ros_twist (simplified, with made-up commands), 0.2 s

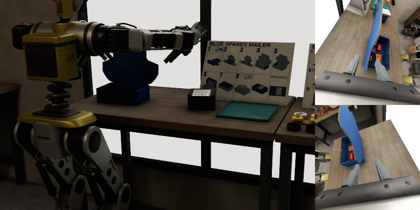R 572 -192 188, -8 71 -70, 99 0 -11, 45. L 533 130 196, -6 -71 -70, -99 -2 10, 46. Base. Camera -1333 -1031 541, 87 41 -27, 42 -91 -3

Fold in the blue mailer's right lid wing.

right_twist: {linear: {x: 0.036, y: 0.088, z: -0.065}, angular: {x: 0.02, y: -0.03, z: 0.05}}
right_gripper: {position: 0.045}
left_twist: {linear: {x: -0.009, y: -0.091, z: -0.089}, angular: {x: 0.00, y: 0.00, z: 0.00}}
left_gripper: {position: 0.046}
cmd_vel: {linear: {x: 0.000, y: 0.000}, angular: {z: 0.00}}
